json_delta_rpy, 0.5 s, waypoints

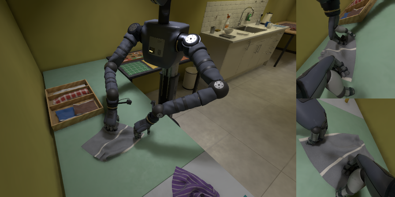R 563 31 15, -20 -11 -97, 85 48 -23, 44, tips 13 -5 124, 21 53 124, 4 55 125, -13 57 122, -28 77 110. L 499 188 15, -6 1 -100, -70 71 5, 36, tips 14 -3 124, 21 -55 125, 4 -54 124, -12 -56 122, -28 -76 109. Base. Camera 930 568 732, -63 -48 -61, -62 78 2

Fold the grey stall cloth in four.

{"right": {"position": {"x": 16.9, "y": 10.9, "z": -2.0}, "rotation": {"roll": 0.0, "pitch": -0.1, "yaw": 0.0}, "grip": 0.48, "thumb": {"thumb_x": -0.1, "thumb_y": -0.1, "thumb_z": 0.0}, "index": {"index_x": -0.1, "index_y": 2.8, "index_z": 0.8}, "middle": {"middle_x": 0.6, "middle_y": 1.8, "middle_z": 0.4}, "ring": {"ring_x": 0.4, "ring_y": 0.4, "ring_z": 0.5}, "little": {"little_x": -0.3, "little_y": 0.6, "little_z": 0.0}}, "left": {"position": {"x": -0.5, "y": 2.3, "z": -4.0}, "rotation": {"roll": 0.2, "pitch": 0.3, "yaw": -0.2}, "grip": 0.39, "thumb": {"thumb_x": -0.1, "thumb_y": 0.1, "thumb_z": 0.0}, "index": {"index_x": 0.2, "index_y": -1.0, "index_z": 0.1}, "middle": {"middle_x": 0.1, "middle_y": -1.4, "middle_z": 0.5}, "ring": {"ring_x": -0.1, "ring_y": -0.1, "ring_z": 0.1}, "little": {"little_x": 0.1, "little_y": 0.1, "little_z": 0.0}}, "base": {"forward": 0.7, "left": 0.0, "turn_left": 0.1}}
